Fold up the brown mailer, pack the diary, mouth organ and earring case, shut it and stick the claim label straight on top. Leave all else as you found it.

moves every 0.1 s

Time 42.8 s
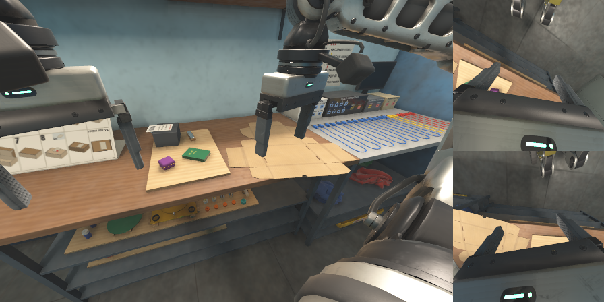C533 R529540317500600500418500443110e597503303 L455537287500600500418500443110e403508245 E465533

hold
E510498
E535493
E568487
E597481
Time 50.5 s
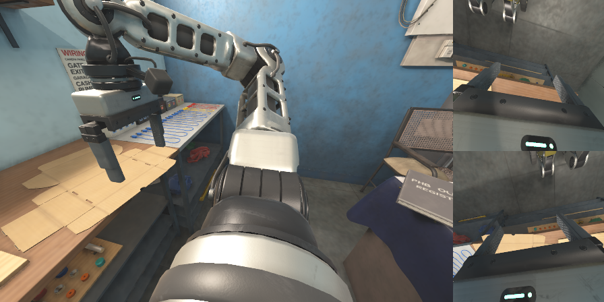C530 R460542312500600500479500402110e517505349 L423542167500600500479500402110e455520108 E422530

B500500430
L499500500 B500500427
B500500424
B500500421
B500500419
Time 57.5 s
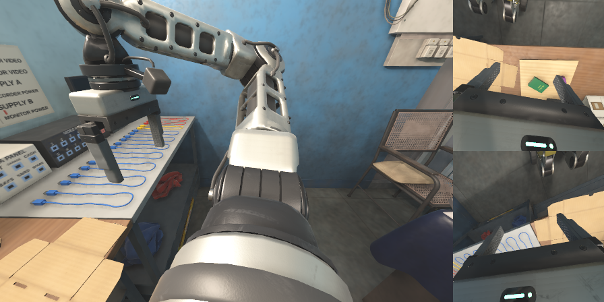C530 R460542312500600500479500402110e520504348 L423542166500600500479500402110e452520109 E422530

hold
hold
hold
E503500
E519505
E545513
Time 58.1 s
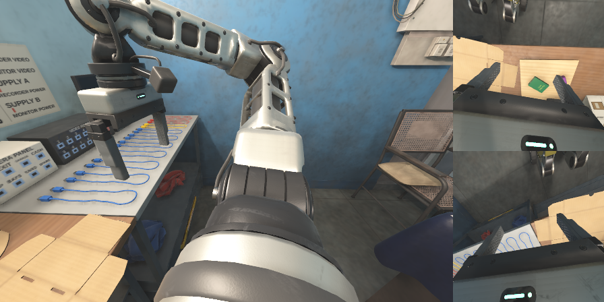C530 R462542313500600500477500403110e522504348 L422542168500600500477500403110e449520110 E423530

E577522
E607530
E631537
E646541
E651543
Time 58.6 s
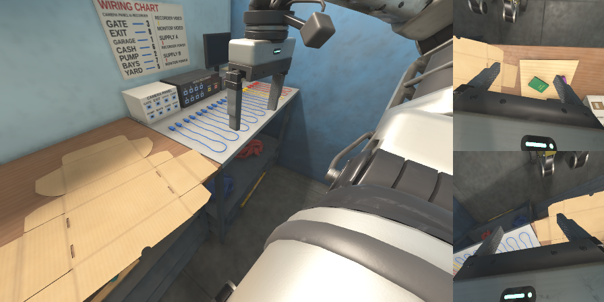C541 R523537320500600500422500438110e592500310 L403538231500600500422500438110e388516168 E461541

E647541
E632537
E609531
E579522
hold
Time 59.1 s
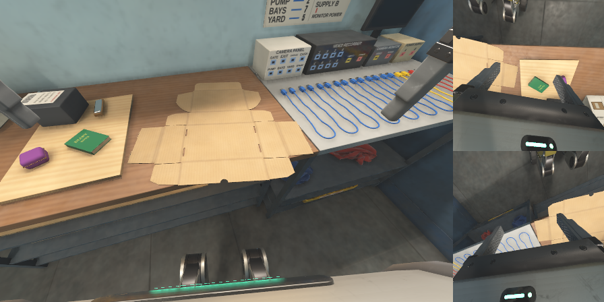C551 R573534291500600500400500496110e623496242 L423534290500600500400500496110e374512248 E498551

hold
hold
hold
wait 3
R500499500 L500499500
R500496500e500496500 L500495500e500496500
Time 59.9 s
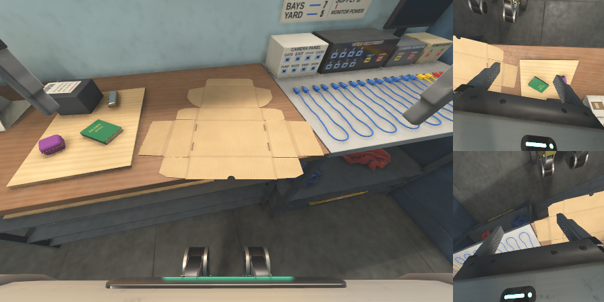C552 R575533288500600500400500500110e623496237 L425533293500600500400500500110e375512253 E500552

R500489500e500489500 L500489500e500489500
R500482500e500482500 L500483500e500482500
R500477500e499478500 L500477500e500478501
R500474500e499476499 L500474500e501477502
R500477500e499478500 L500477500e500478501
